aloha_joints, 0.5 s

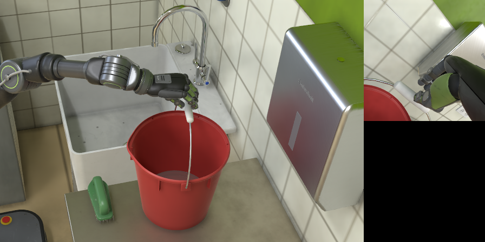R joints 142 11 -53 40 -118 52 140, 630 -424 1302, 46 -9 -88, 87 -16 47, 14, tips 16 34 113, 25 63 113, 6 64 114, -11 64 111, -28 73 99. Torso joints 755. Camera 239 -1465 2267, 25 69 -68, 95 -29 6
[2.483, 0.184, -0.924, 0.699, -2.054, 0.902, 2.438, 0.16, 0.016, 0.034, 0.113, 0.025, 0.063, 0.113, 0.006, 0.064, 0.114, -0.011, 0.064, 0.111, -0.028, 0.073, 0.099, 0.755]

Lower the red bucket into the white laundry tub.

[2.483, 0.183, -0.924, 0.700, -2.053, 0.902, 2.438, 0.71, 0.016, 0.012, 0.113, 0.025, 0.088, 0.114, 0.006, 0.088, 0.115, -0.011, 0.088, 0.111, -0.028, 0.087, 0.096, 0.755]
